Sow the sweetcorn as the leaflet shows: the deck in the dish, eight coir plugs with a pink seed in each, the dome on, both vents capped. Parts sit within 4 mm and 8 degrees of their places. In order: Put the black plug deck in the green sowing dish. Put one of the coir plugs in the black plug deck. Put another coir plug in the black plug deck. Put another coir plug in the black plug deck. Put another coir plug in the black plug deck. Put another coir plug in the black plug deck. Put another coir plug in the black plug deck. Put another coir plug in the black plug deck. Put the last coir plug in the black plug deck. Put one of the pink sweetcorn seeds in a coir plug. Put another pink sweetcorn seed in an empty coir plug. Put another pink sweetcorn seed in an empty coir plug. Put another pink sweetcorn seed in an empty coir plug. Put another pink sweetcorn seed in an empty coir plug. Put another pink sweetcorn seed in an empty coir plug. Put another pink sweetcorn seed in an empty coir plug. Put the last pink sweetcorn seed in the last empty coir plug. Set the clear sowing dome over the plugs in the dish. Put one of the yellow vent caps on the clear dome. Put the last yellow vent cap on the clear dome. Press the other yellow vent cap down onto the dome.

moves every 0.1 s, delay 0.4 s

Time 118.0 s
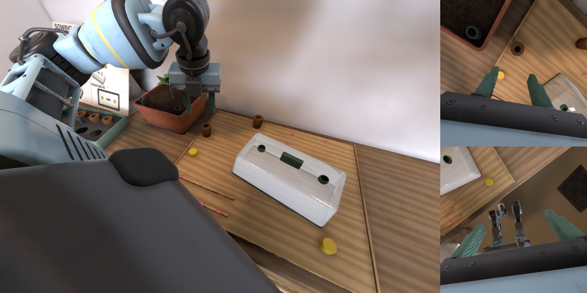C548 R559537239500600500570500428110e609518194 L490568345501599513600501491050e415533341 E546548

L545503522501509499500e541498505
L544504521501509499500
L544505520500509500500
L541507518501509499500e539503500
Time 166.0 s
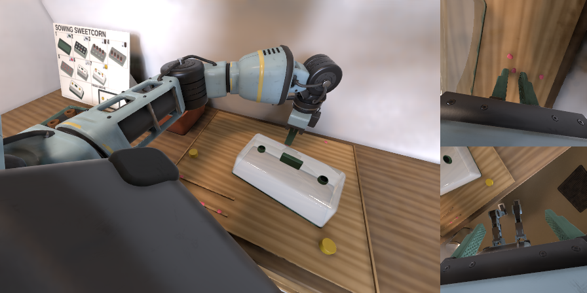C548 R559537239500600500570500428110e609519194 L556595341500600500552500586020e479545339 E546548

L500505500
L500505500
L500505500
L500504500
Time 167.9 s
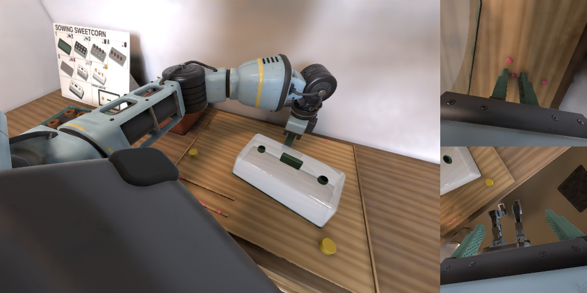C548 R559537239500600500570500428110e609519194 L556600341500600500552500586020e479548339 E546548

L500500500500500500497
hold
L500500500500500500497
hold
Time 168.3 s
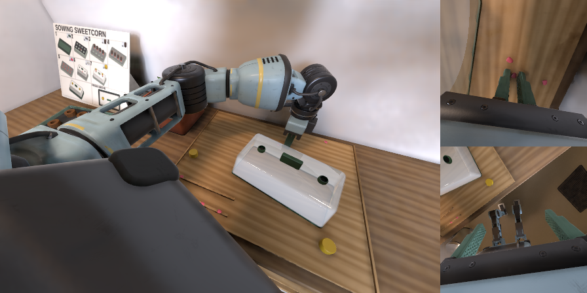C548 R559537239500600500570500428110e609519194 L556600341500600500552500586014e479548339 E546548

hold
hold
hold
L500497500
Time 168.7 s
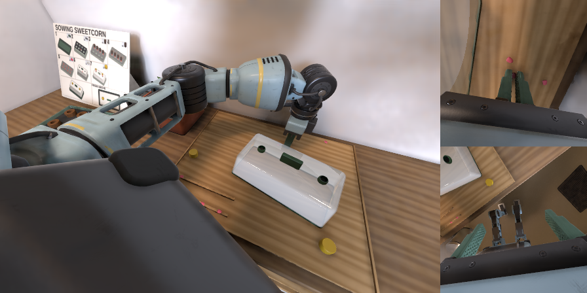C548 R559537239500600500570500428110e609519194 L556600341500600500552500586008e479548339 E546548

L500492500
L500485500
L500479500
L501471500
L501466500
L499462500
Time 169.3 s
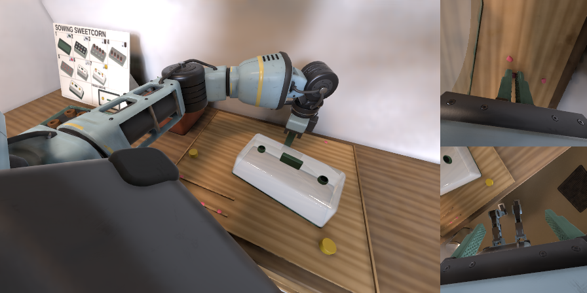C548 R559537239500600500570500428110e609519194 L556598341500600500552500586008e479547339 E546548

L495462499
L483467498
L470475497500499501500
L459485498e461490513
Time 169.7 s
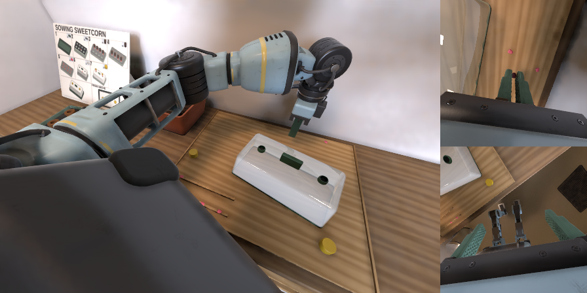C548 R559537239500600500570500428110e609519194 L556585341500600500551500586008e479541339 E546548

Re500500500 L453494497500498500500e453490513
L450499495
L450500493499498501500
L450499495
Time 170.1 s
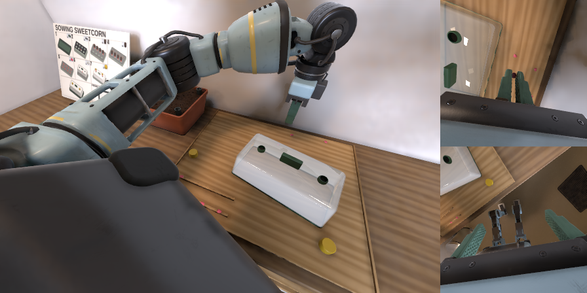C548 R559537239500600500570500428110e609519194 L547572340500600501551500586008e474535341 E546548

L450499497499498500500
L450499497
L451499498500498501500e453500497
L451500498500498501500
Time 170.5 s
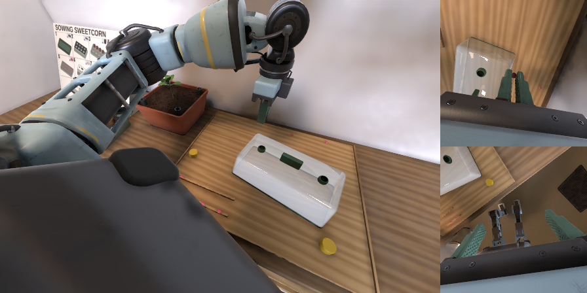C548 R559537239500600500570500428110e609519194 L526571338500600501549499587008e454533346 E546548

L452500496
L451501495499499501500
L450500495499498501500
L450500497
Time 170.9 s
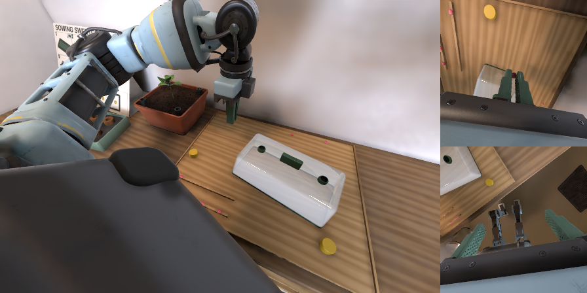C548 R559538239500600500570500428110e609519194 L505570337500600501546499589008e433535346 E546548

L450500499500498500500
L451500501500498500500
L451501503500498501500
L452501505500498501500
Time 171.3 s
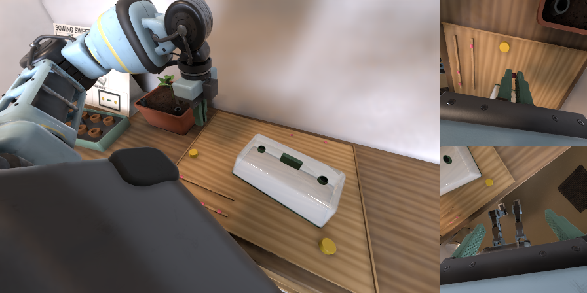C548 R559538239500600500570500428110e609519194 L483570335500600500544500590008e412536340 E546548

L452502506499498500500
L452502508499498500500e464508462
L452503509500498500500
L453503509500498501500e471497459
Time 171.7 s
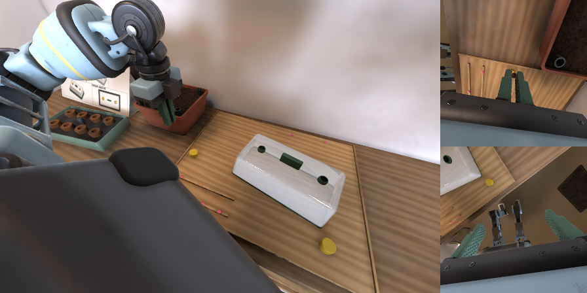C548 R559538239500600500570500428110e610519194 L462571336500600501542499591008e391539328 E546548

L453503509500498501500e475486458
L453502510500498501500e479478458
L453502511500498500500e484475459
L453502512501498500500
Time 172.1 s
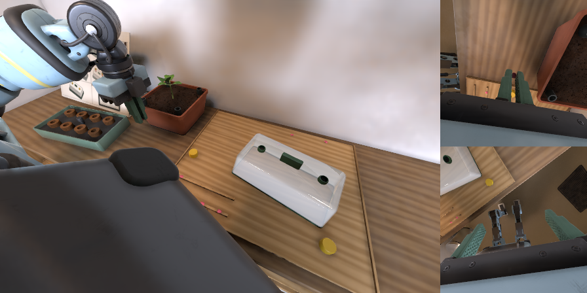C548 R559537239500600500570500428110e609519194 L441571339501600500539500592008e376541311 E546548

L452502512501497500500
L453504511
L453506509500498501500
L452505509500498501500e496502484
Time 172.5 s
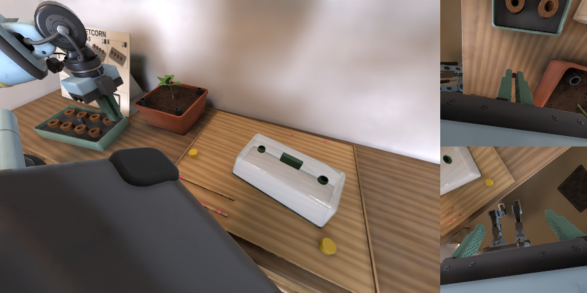C548 R559537239500600500570500428110e609519194 L420572343500600499536500593008e366533293 E546548

L452503509500498500500
L452502510500498500500
L451502511500498501500
L451503511500497501500e499502499
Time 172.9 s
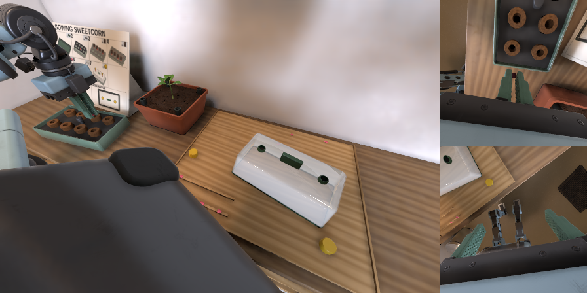C548 R559537239500600500570500428110e609519194 L400574348500600500533500594008e363531282 E546548

L452503511
L453503512501498500500
L455505512501498501500
L462510510500498501500e502505510
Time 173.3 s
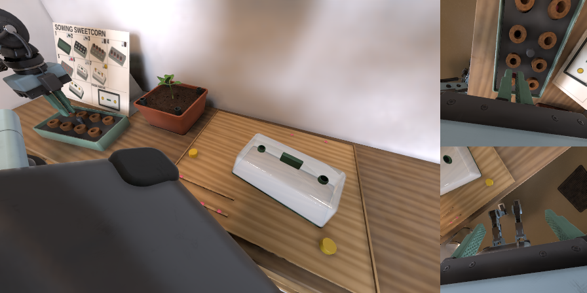C548 R559537239500600500570500428110e609519194 L378575352500600500530500595008e362531278 E546548

L471515508
L482518506
L491519504
L497515502
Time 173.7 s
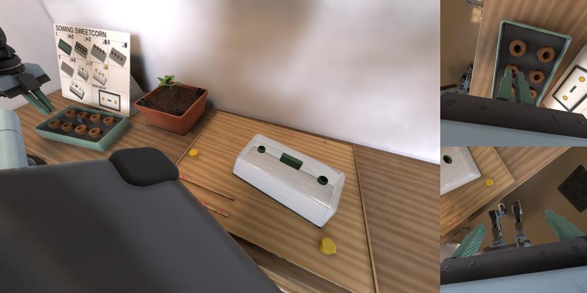C548 R559538239500600500570500428110e610519194 L358578357500600500527500596008e363532280 E546548

L499510501
L500505500
hold
hold
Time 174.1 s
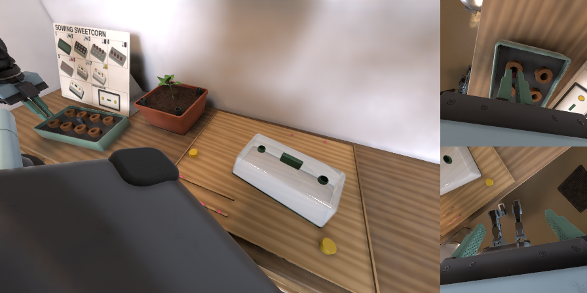C548 R559537239500600500570500428110e609519194 L351585359500600500527500596008e363534283 E546548

hold
L500501500
L501502500
L501502500
L501502500
L500503499
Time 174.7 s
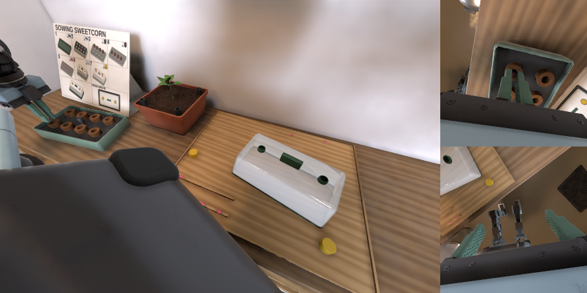C548 R559537239500600500570500428110e609519194 L351587359500600500527500596008e363535283 E546548

L500503499
L500502500
hold
hold
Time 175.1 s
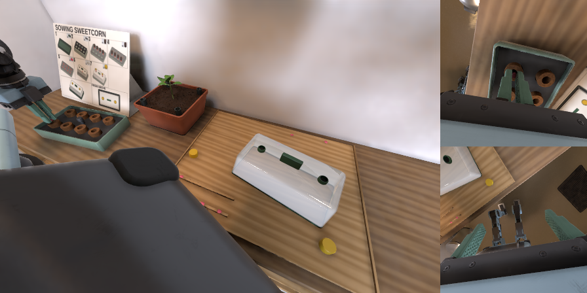C548 R559537239500600500570500428110e609519194 L352588359500600500527500596008e363535283 E546548

hold
L500500500500499500510
hold
hold
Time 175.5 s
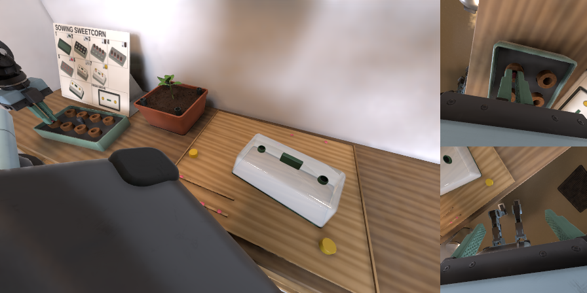C548 R559537239500600500570500428110e609519194 L352589359500600500527500596008e363535283 E546548

hold
hold
hold
L500497500
L500492500
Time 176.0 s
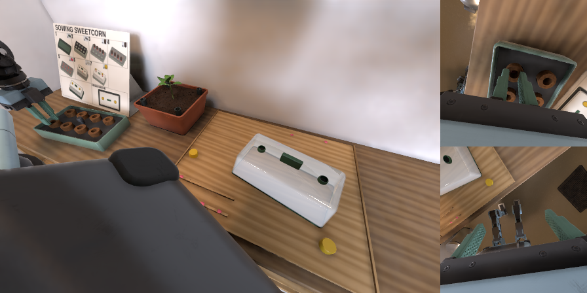C548 R559537239500600500570500428110e609519194 L352589359500600500526500597018e363535283 E546548

L500485500e500499500
L502479499500501500500
L510475498500504500500
L519475495500507500500
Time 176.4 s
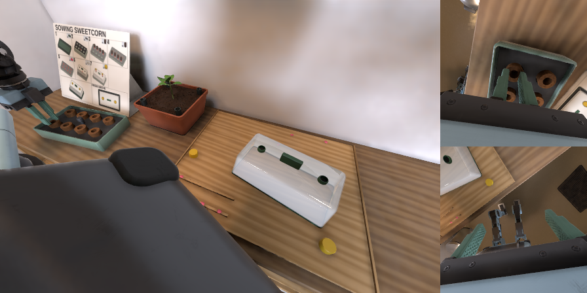C548 R559537239500600500570500428110e609519194 L352588359500600500526500597018e363535283 E546548

L532483492500511500500
L542492491500515500500e498501491
L546497490500517500500
L548497490500517499500
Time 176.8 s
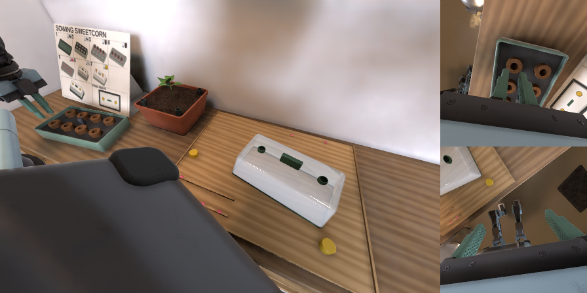C548 R559538239500600500570500428110e610519194 L354580359500600500528500596018e363534282 E546548

L549497490499517499500e500502500
L548498490499517500500
L548498490500517500500
L548498490500517499504e503490507
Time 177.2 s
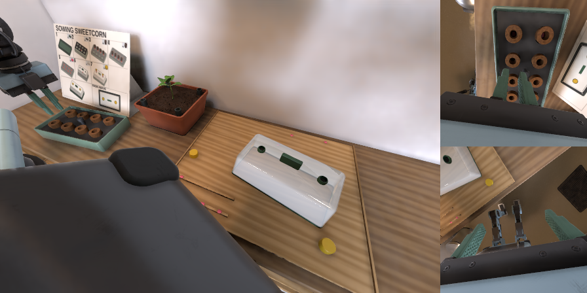C548 R559538239500600500570500428110e610519194 L370575355499600501547500588018e362533279 E546548

L548498490499517499500
L547498490499517499500
L547497490500517499497
L548496490500517500500
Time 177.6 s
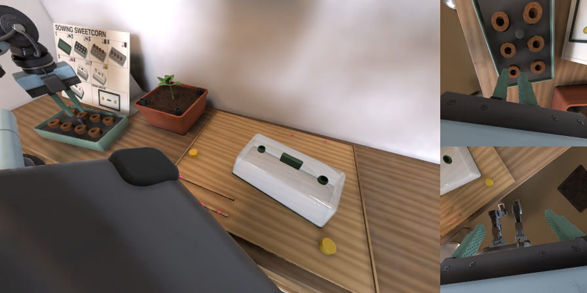C548 R559537239500600500570500428110e609519194 L391574350499600501568500573018e363532280 E546548

L549497490500517500500
L549498490500516499500e511506532
L548498488499516499500
L547498487500517500500
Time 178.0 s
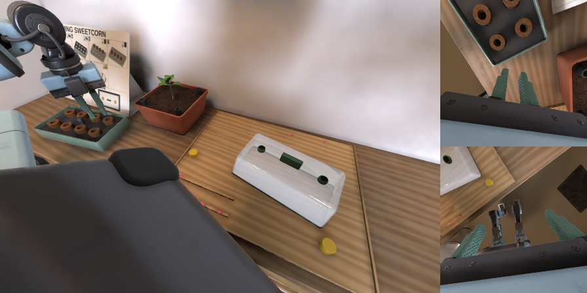C548 R559537239500600500570500428110e609519194 L411572346500600501584500554019e364530285 E546548

L547498487500517500504
L548497488500517499500
L547497489499517499500
L547497491499517500497
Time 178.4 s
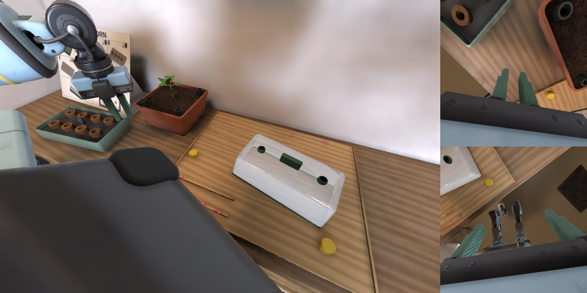C548 R559538240500600500570500428110e610519194 L432572341500600500595500531019e369532299 E546548

L548498494500517500500
L550500496500516500500
L550502499500515500500
L549503501500515500500
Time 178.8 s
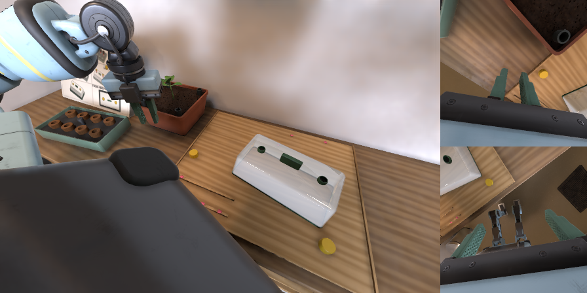C548 R559538240500600500570500428110e610519194 L453571336500600500600500506023e380535317 E546548

L549503503500515499500e552512525
L550503504500515499500e549501519
L551501505500515500500e548491515
L552499506500514500500e545482511
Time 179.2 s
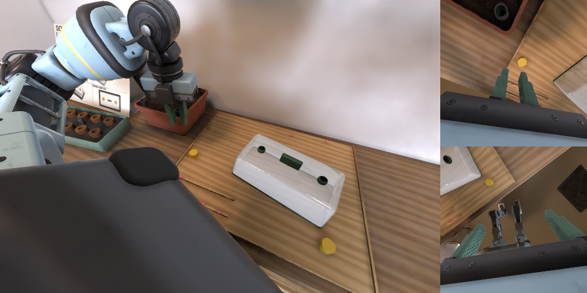C548 R559538240500600500570500428110e610519194 L474570334500600500598500482020e402543335 E546548

L550501505500514499500e543482507
L549501505501514499500e543487505
L549501505501514499500e543485502
L548501505500514499500
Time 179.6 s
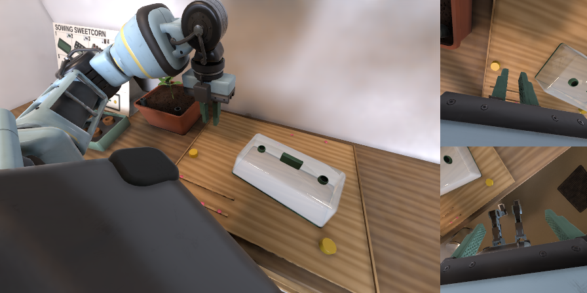C548 R559537239500600500570500428110e609519194 L495571336500600500592500460020e424543344 E546548

L549499506500514499500
L548505506500514500500
L547506505500514499500
L544510504500513499500
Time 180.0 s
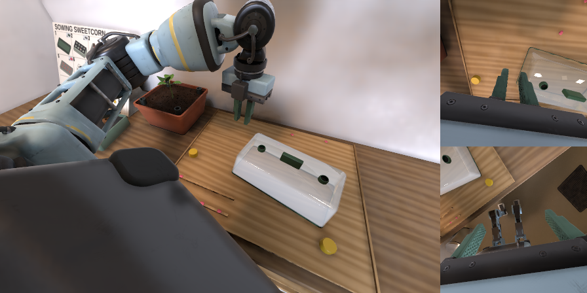C548 R559537239500600500570500428110e609519194 L517571338499600500581501442020e443536346 E546548

L534520503500510499500
L522530503501507499500
L509535503
L501534502e499513501
